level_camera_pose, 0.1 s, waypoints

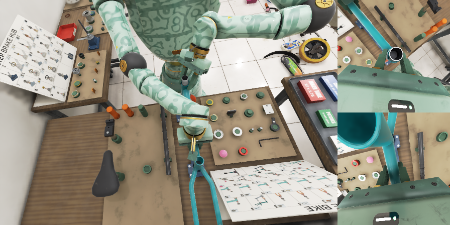R 24 600 137, 2 99 -17, -100 0 -10, 26. L 3 515 370, -37 84 -39, -72 1 70, 36. Base. Camera 787, -11 90 43, 99 13 0
R506650284502599483400500490026 L501629342463584461428501570036 B500500500

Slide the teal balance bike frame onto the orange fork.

R506650285502598482401500489016 L501629342463585462428499569000 B499500500
